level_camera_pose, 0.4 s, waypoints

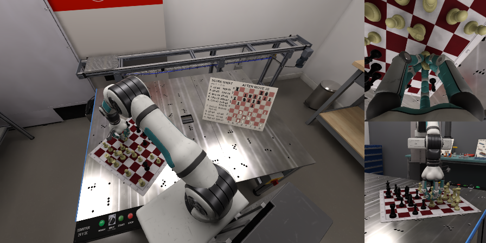R -375 850 554, 0 100 0, -42 0 91, 21, tips 0 -19 147, 13 -4 147, 10 14 147, -12 15 147, -15 -5 147. Base. Camera 902, 0 78 62, 100 0 0
R406712389500600500458500591021t500500500i500500500m500500500r500500500l500500500 B500500500

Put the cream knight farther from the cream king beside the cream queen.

R407699385500600501455500589015t500504498i492502496m496495496r503496497l507502497
